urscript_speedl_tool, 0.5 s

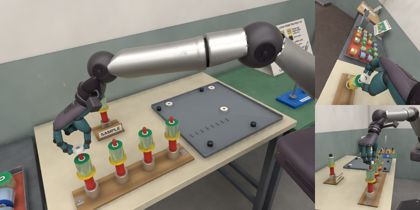R -249 415 470, 1 100 -1, -98 0 -20, 27, tips 15 23 124, 24 65 125, 6 66 125, -10 43 56, -22 42 51. Base. Camera 628, -4 53 84, 100 7 0

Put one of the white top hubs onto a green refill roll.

speedl(in_tool([-0.001, 0.001, 0.019, 0.00, 0.00, 0.00]), a=5)
rq_move(223)
set_thumb([0.000, 0.000, 0.000])
set_index([0.000, 0.000, 0.000])
set_middle([0.000, 0.000, 0.000])
set_ring([0.000, 0.000, 0.000])
set_little([0.000, 0.000, 0.000])
set_base([0.000, 0.000, 0.000])
